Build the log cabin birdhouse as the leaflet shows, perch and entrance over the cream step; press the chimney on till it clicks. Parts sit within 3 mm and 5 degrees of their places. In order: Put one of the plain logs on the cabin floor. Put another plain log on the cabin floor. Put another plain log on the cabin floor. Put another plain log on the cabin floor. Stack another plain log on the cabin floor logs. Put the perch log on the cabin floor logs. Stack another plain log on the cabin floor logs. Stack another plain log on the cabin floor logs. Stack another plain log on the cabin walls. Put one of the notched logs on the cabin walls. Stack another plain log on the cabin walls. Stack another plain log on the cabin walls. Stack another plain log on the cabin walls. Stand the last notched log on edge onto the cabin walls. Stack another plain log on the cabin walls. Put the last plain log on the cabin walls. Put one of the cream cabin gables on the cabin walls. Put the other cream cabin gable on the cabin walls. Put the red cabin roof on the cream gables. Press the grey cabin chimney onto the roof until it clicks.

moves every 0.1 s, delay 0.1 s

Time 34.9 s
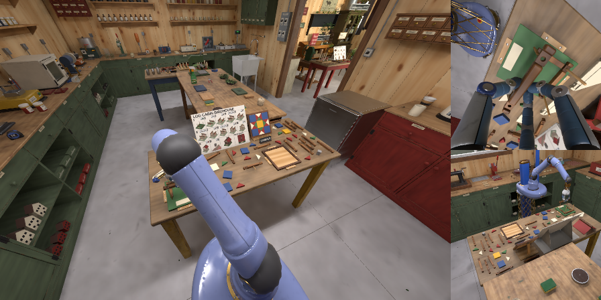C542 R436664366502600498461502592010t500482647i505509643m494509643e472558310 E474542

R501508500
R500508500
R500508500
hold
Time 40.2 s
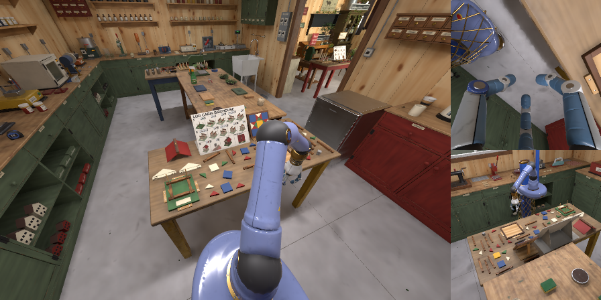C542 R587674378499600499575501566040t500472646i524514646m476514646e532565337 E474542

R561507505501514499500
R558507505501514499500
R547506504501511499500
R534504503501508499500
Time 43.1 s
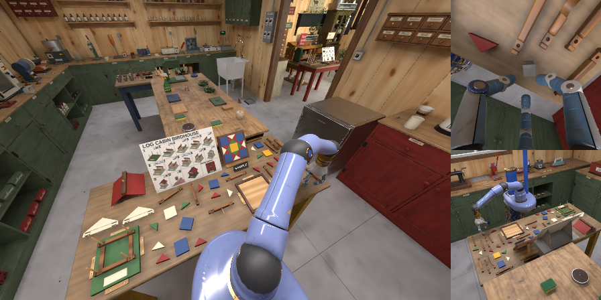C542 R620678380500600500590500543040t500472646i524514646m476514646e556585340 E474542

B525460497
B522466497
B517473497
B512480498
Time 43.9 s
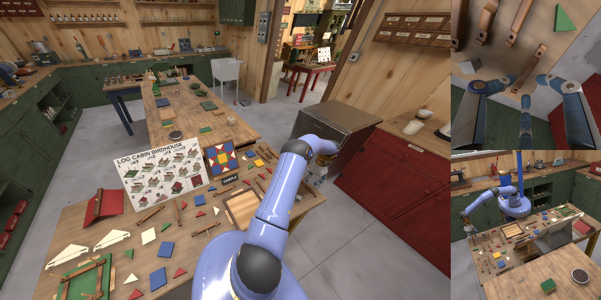C542 R620678380500600500590500543040t500472646i524514646m476514646e556585340 E474542

R500500500
hold
hold
E501501
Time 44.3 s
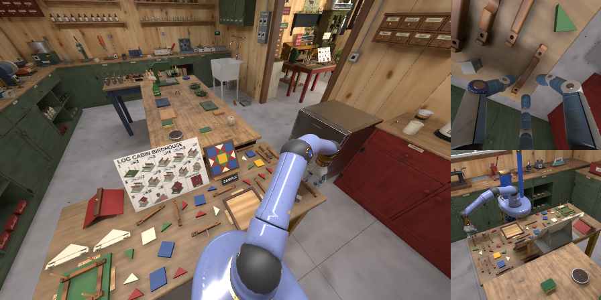C542 R620678380500600500590500543040t500472646i524514646m476514646e556585340 E474542

E516511
E540529
E563546
E568550
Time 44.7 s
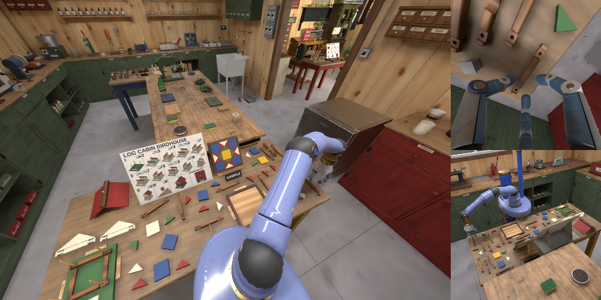C545 R629677374500600500593500538040t500472646i524514646m476514646e562584337 E478544

E551538
hold
hold
hold
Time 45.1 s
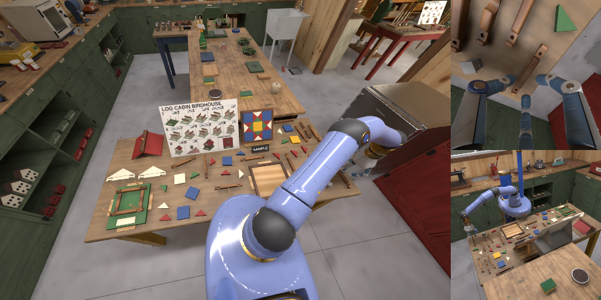C554 R658674342500600500599500516040t500472646i524514646m476514646e585581322 E491554

hold
hold
hold
R503511500
R506522501500501500500
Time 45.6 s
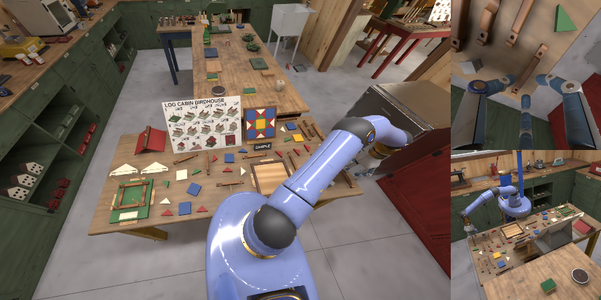C555 R660674339500600500599500514040t500472646i524514646m476514646e587581320 E492555

R505525501
R503522500500501500500
R501518500
R500515500
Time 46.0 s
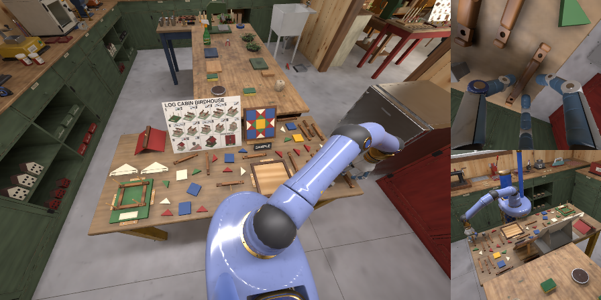C555 R662684339500600500599500512040t500472646i524514646m476514646e591588320 E492555

R500509500
hold
hold
hold
hold
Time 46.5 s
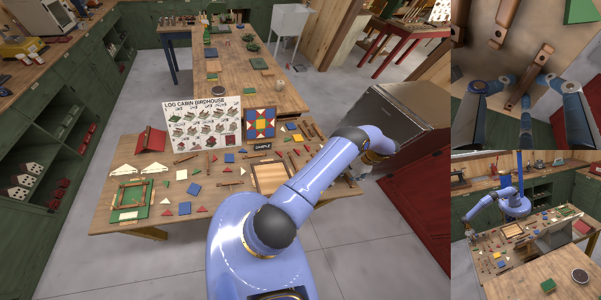C555 R662688339500600500599500512040t500472646i524514646m476514646e591590321 E492555

Rt500502500i498499500m502499500
Rt500508500i494496500m507496500
Rt500511500i490494500m510494500
Ri493496500m507496500
Rt500508497i490494496m510494495
Rt500518490i479487486m522487485
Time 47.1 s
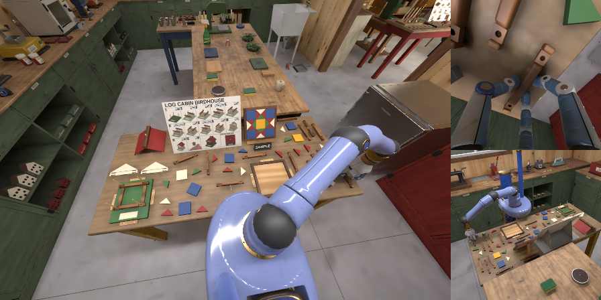C555 R662688339500600500599500512023t500480647i517510647m484510647e591590321 E492555

R500497500t500527482i470481475m531481474
R500486500t500528482i474482476m526481476
R500473500t500529482i476481478m524481478
R499469500
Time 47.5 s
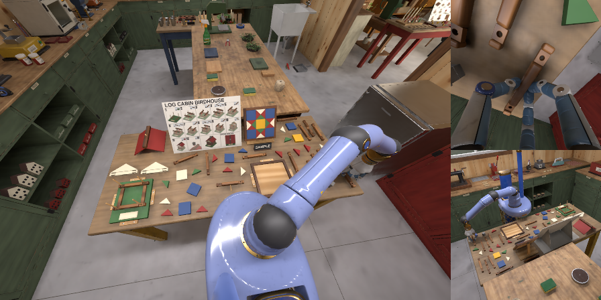C555 R662685339500600500599500512009t500483645i506509642m496509641e591589320 E492555

R499473500
R500484500
R500494500
hold
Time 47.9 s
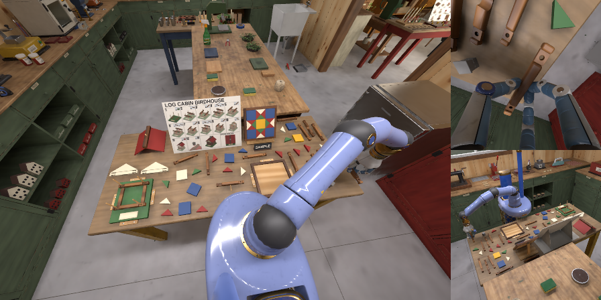C555 R662674339500600500599500512009t500483645i506509642m496509641e589582320 E492555

hold
hold
B497506500
B493516500
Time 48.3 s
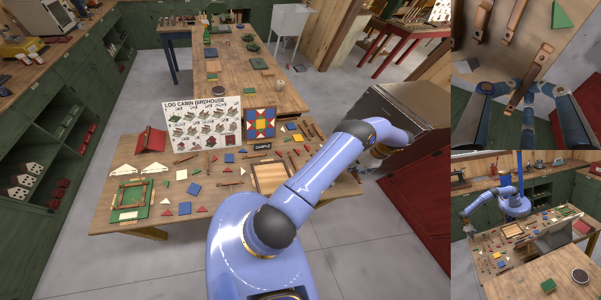C555 R662674339500600500599500512009t500483645i506509642m496509641e589582319 E492555

B488526500
B484533501
B483537501
B484536500
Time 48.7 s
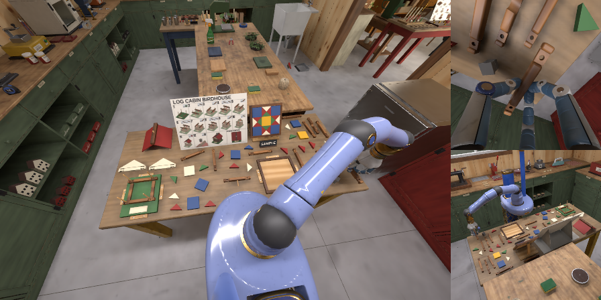C555 R662674339500600500599500512009t500483645i506509642m496509641e591583321 E492555

B485532500
R501500500 B489524500
B494513500
hold
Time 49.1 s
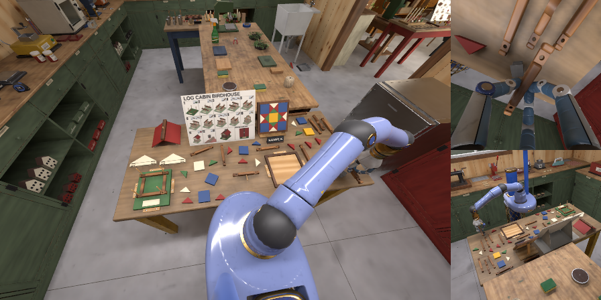C555 R663674339500600500599500512009t500483645i506509642m496509641e590582320 E492555

hold
hold
hold
hold
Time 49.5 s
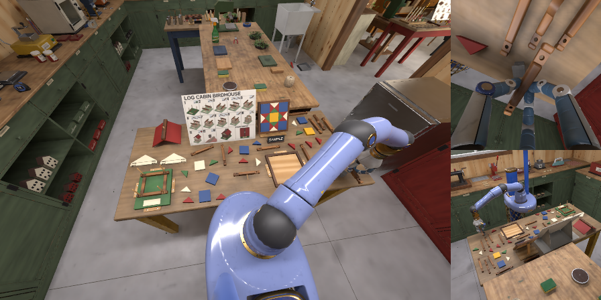C555 R663674339500600500599500512009t500483645i506509642m496509641e589583320 E492555

R497500501
R483498503
R467496505
R452495508
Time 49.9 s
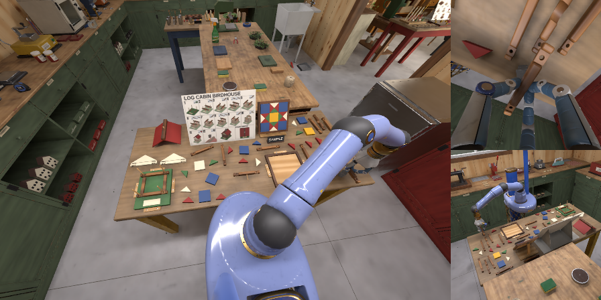C555 R657674340500600500599500512009t500483645i506509642m496509641e587580320 E492555

R442495510
R438494511
R437494511
R436494511
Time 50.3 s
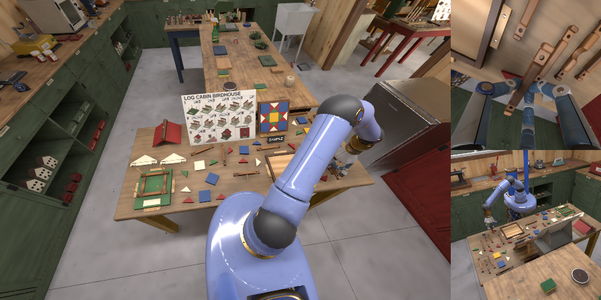C555 R633672344501600500599499512009t500483645i506509642m496509641e570565324 E492555

R436494510
R437494510e459480498
R437494511500500502500e459482496
R437494511
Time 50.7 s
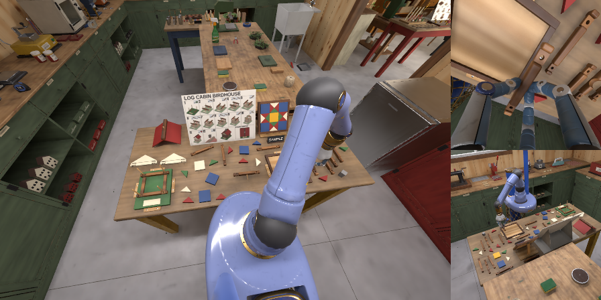C555 R605669348501600500599499513009t500483645i506509642m496509641e551554323 E492555

R437494511
R437494511
R437494510
R437494510
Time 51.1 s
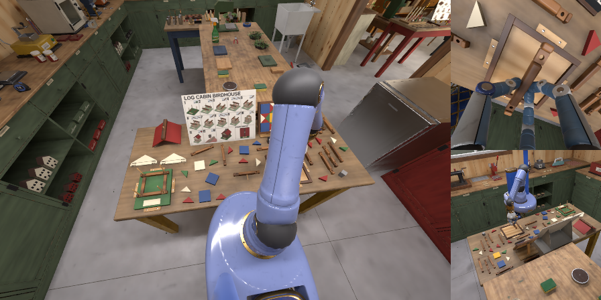C555 R578667353500600501599500513009t500483645i506509642m496509641e535547319 E492555

R437495509
R437495508
R437494507
R437494504
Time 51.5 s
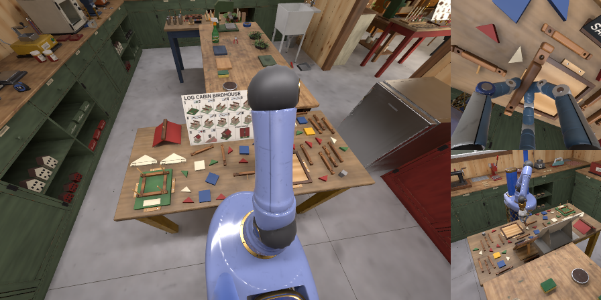C555 R550664357500600500599500512009t500483645i506509642m496509641e520542312 E492555

R436494501
R436495498499499502500
R436495495
R437494492500500501500e476498479
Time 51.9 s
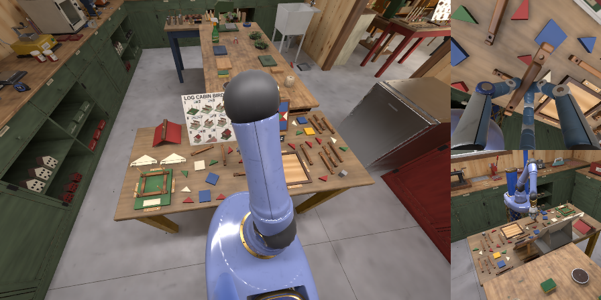C555 R523662357499600499599501513009t500483645i506508642m496509641e508540304 E492555

R437494489
R438494486
R438494484
R439494483
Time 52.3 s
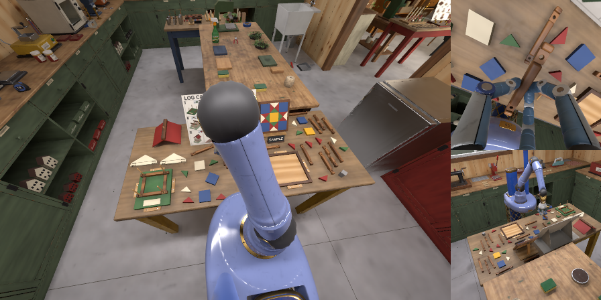C555 R499660352499600500599501513009t500483645i506508642m497509641e499540295 E492555

R439495483
R439495483
R439495483
R439494482
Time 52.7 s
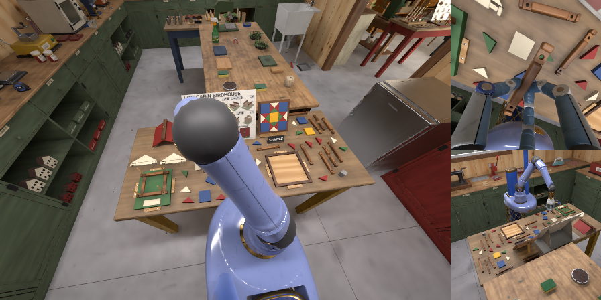C555 R469657344499600500599501513009t500483645i506508642m497509641e490541287 E492555

R439494482500500502500
R439495482e477513486
R439495482
R439496482
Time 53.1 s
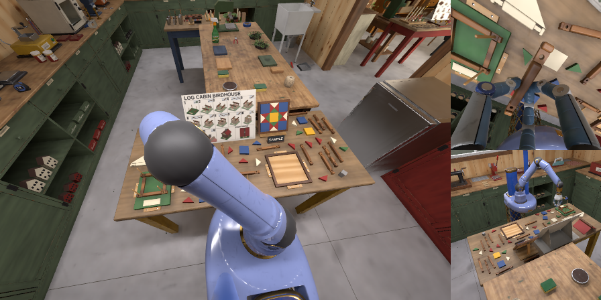C555 R445655338498600500599502513009t500483645i506508642m497509641e480546280 E492555

R440497482
R440499482
R440501483
R444504484
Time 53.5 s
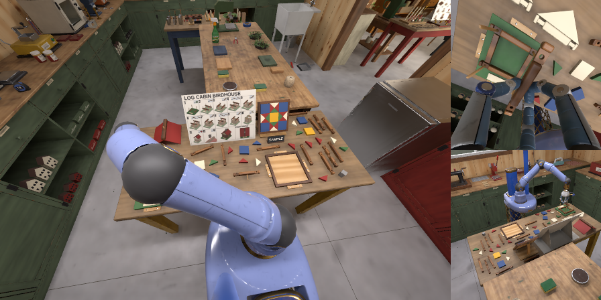C555 R415654329499600500599501513009t500483645i506508642m497509641e469555277 E492555

R452505486
R467504491
R482502496
R492501499
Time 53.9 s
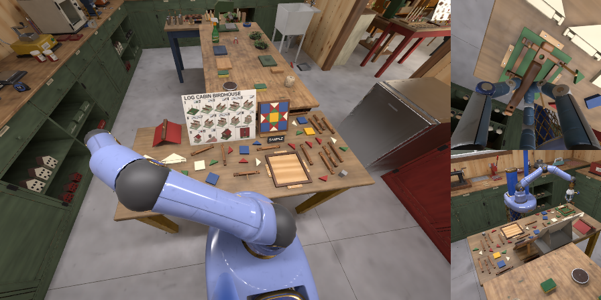C555 R397656323499600500599501513009t500483645i506508642m497509641e460567277 E492555

hold
R500500501500499501500
R500499501
hold
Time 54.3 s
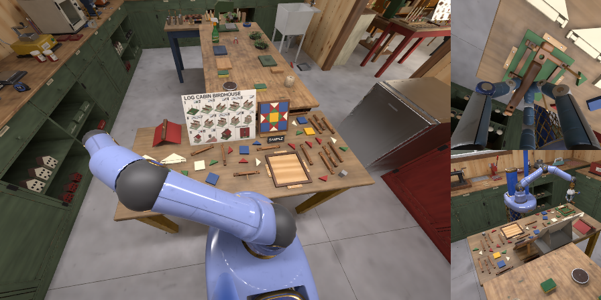C555 R396656323498600500599502513009t500483645i506508642m497509641e459568277 E492555

hold
hold
R497504500500502500500
R494509499500503500500
R492510499500504500500
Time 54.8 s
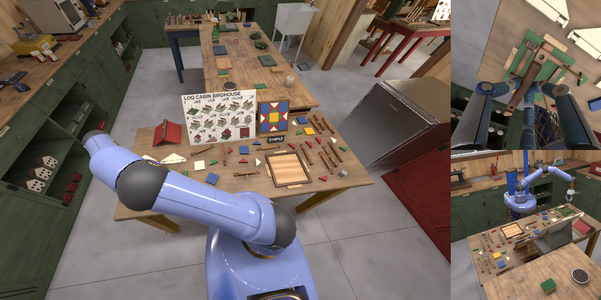C555 R395657323498600500599502512009t500483645i506508642m497509641e459569277 E492555

R493509500
R496509500500502501500
R499509500
R501509500
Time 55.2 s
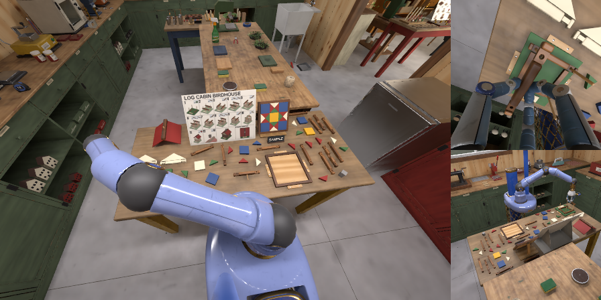C555 R392662323497600500600503508009t500483645i506508642m497509641e457573278 E492555

R501508500
R500505500
hold
hold
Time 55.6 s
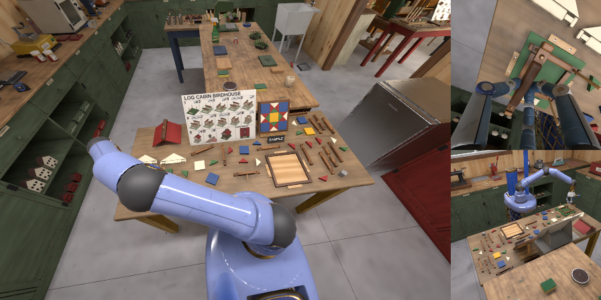C555 R392664323497600500600503508009t500483645i506508642m497509641e456574278 E492555

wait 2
R500513500
R499527500
R499533500
R499531500500500500500
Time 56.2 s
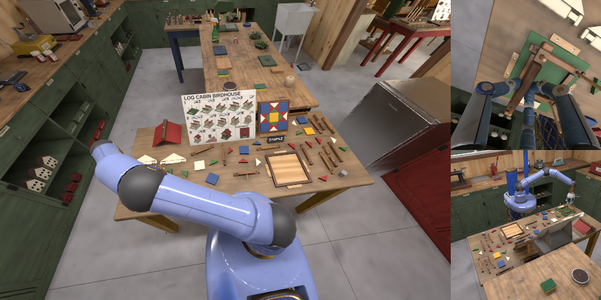C555 R392668323497600500600503508009t500483645i506509642m497509641e455577279 E492555

R500526500m522480478
R500518500
R500509500
hold
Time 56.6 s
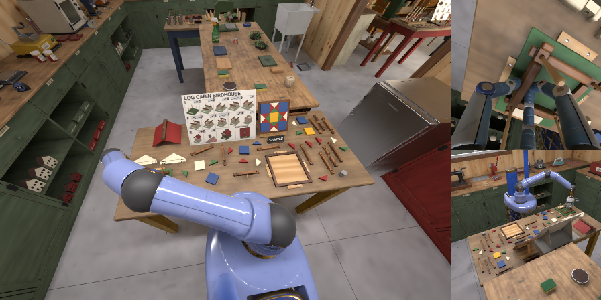C555 R392681323497600500600503508009t500483645i506509642m497509641e453582280 E492555

hold
Rt500515493i487490491m512489491
Rt500501500i499500500m501500500
R501500500t500499500i501500500m499500500
Rt500499500i501500500m499500500
R501500500t500499499i501500499m499500499
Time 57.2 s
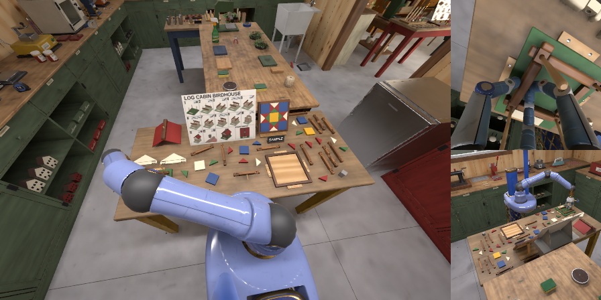C555 R393682323497600500600503508013t500481646i508510643m495510642e453582280 E492555

R502497500t500498499i501501499m498501499
R501488500t500491500i510504502m488504502
R501476500t500490501i512504503m486505504e503489494
R501463500t500494501i511503503m486502504
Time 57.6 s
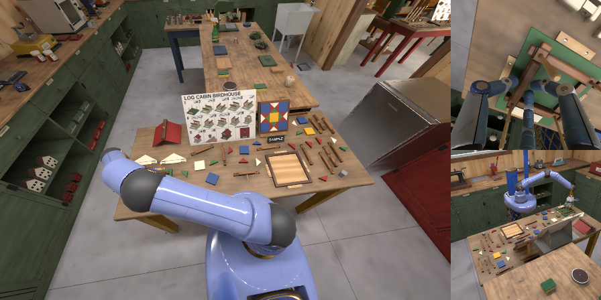C555 R393678323497600500600503508025t500475646i514512644m488513643e453581279 E492555

R500455500t500499501i507501502
R501451500i504500501m495500501
R504452503500497499500i503500501m497500501
R519467517500485499500
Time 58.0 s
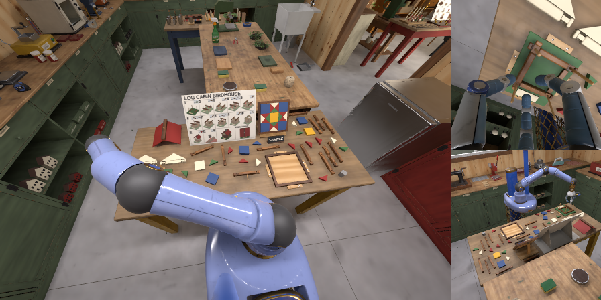C555 R393661323497600500600503508038t500471647i522514646m478514646e457572277 E492555

R534484531500471499500
R544496539500464499500
R546501541500462499500
R547503542500461499500
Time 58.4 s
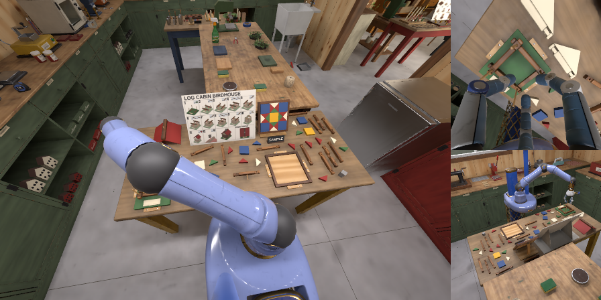C555 R408653336498600499587502550040t500472647i524514647m476514647e464563283 E492555

R547504542501461499500
R545510540501462499500
R544517539501463499500
R544522539501463499500
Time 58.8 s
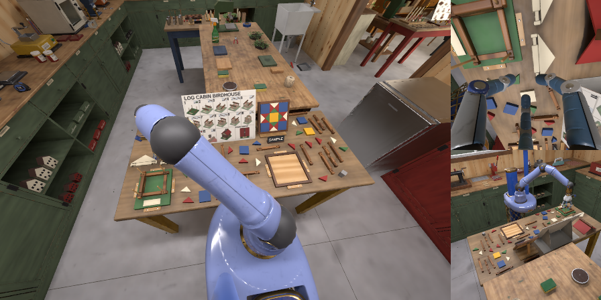C555 R426655352499600499551502586040t500472647i524514647m476514647e473558296 E492555

R544523538500463499500
R544523538500464500500
R542522538501464500500
R539521535501467500500e517511527
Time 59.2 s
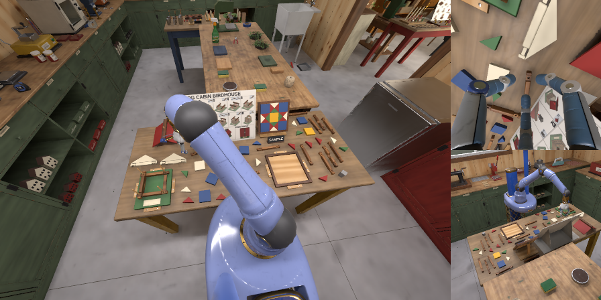C555 R447666371500600499491501600040t500472647i524514647m476514647e481560310 E492555

R535518530501471500500
R524512521501480500500
R514507511501489500500
R505503504501495500500
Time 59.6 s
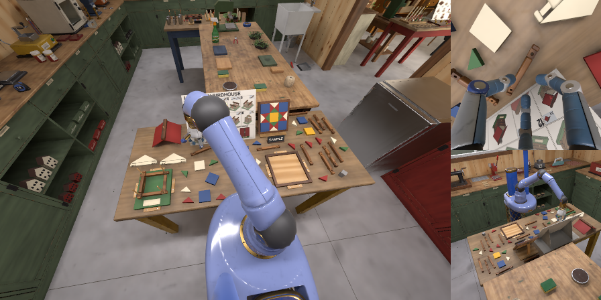C555 R460673382500600500456500590040t500472647i524514647m476514647e488564321 E492555

R502501502500498500500
hold
hold
hold
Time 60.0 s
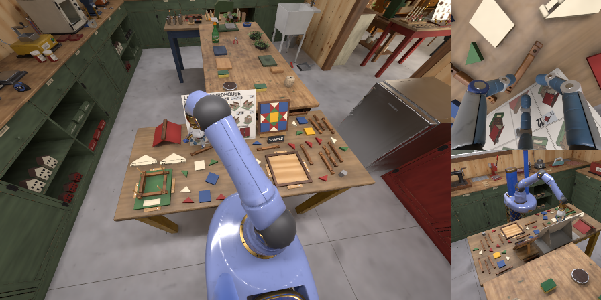C555 R461674383500600500453500588040t500472647i524514647m476514647e489565322 E492555

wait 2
R502511498500502500500
R503522496500503500500
R502524497500503500500
R501521498
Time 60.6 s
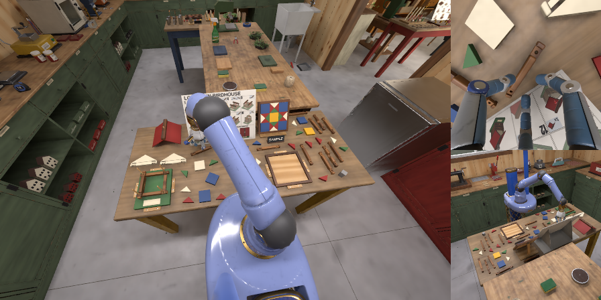C555 R462678382500600500455500589040t500472647i524514647m476514647e488566323 E492555

R501518499
R501515500
R500509500
hold
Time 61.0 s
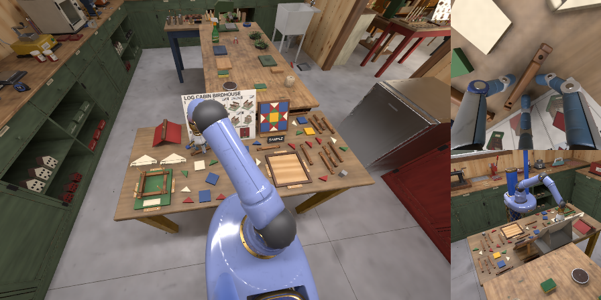C555 R462687381500600500456500590040t500472647i524514647m476514647e487571325 E492555

hold
hold
Rt500503500i498499500m503499500
Rt500509500i493496500m508496500
Rt500513500i490494500m511494500
